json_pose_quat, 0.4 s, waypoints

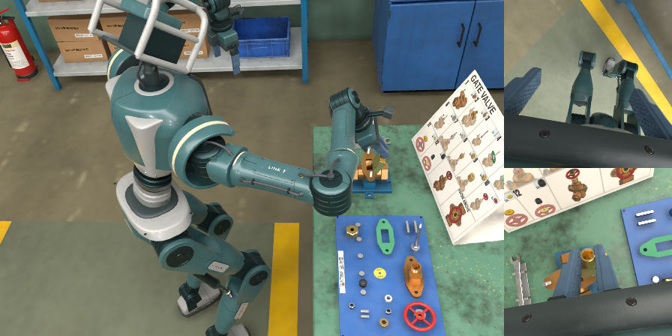R 509 -350 181, 44 -33 -83, -60 -80 0, 17. L 314 160 287, 0 0 -100, 0 -100 0, 110. Base. Camera -250 -1054 1196, 31 62 -72, 84 -53 -9
{"right": {"position": [0.509, -0.350, 0.181], "rotation": [0.090, 0.909, -0.301, 0.274], "gripper": 0.017}, "left": {"position": [0.314, 0.160, 0.287], "rotation": [0.001, -1.000, -0.001, 0.000], "gripper": 0.110}, "base": [0.000, 0.000, 0.000]}

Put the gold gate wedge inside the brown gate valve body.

{"right": {"position": [0.513, -0.291, 0.163], "rotation": [0.140, 0.852, -0.282, 0.419], "gripper": 0.000}, "left": {"position": [0.314, 0.161, 0.287]}}
